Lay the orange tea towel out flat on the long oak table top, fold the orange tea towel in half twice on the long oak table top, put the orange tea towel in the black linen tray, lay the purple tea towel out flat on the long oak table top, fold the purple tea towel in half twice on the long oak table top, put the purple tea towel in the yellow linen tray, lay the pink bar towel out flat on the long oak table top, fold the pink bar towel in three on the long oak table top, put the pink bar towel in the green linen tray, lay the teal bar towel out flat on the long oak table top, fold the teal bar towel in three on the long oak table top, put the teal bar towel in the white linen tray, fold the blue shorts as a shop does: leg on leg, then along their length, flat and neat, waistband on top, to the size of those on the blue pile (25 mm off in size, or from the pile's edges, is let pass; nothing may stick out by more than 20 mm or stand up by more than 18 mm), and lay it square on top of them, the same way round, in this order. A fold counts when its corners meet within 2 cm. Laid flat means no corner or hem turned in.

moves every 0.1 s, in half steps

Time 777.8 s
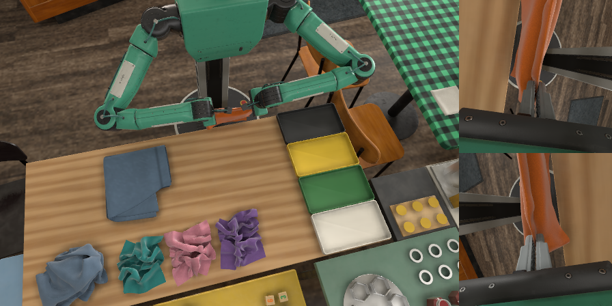C566 R493797426516586548521545413004e394771404 L531798436465586536480455587004e638745446

R487502555520500506500 L489504551520500504500e498512504
R487504549520500506500 L487504547520500504500
R491516531514500503500 L491516531514500503500
R497530514 L496530516508500501500
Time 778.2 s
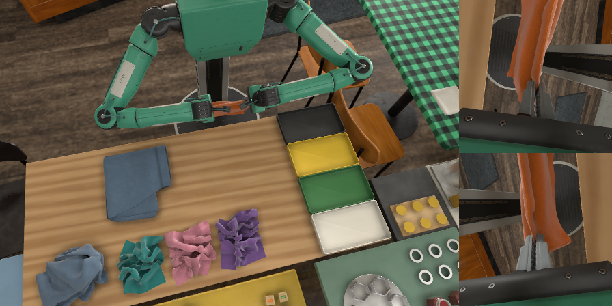C566 R491800435513581558519555419004e393773407 L529800443463581546481445581004e638748447

R500536504504500500500 L500538504504500500500
R500536500 L500538500
R498536502502500500500 L502538500502500500500
R498534504502500500500 L502534500502500500500
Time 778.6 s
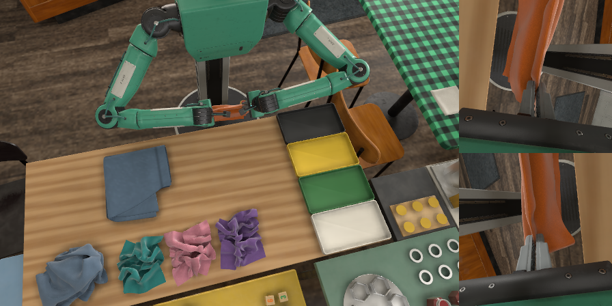C566 R491808435513579559519557420004e392776409 L529809443462580547481443580004e637753448

R498522504 L500522502502500500500
hold
R500498500
hold
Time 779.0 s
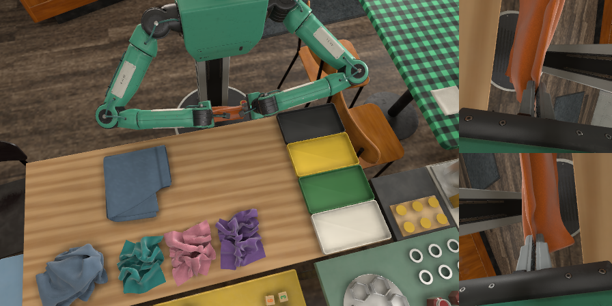C566 R491810435513579560519557420004e392777411 L529811443462579548481443580004e636755449

hold
hold
hold
hold
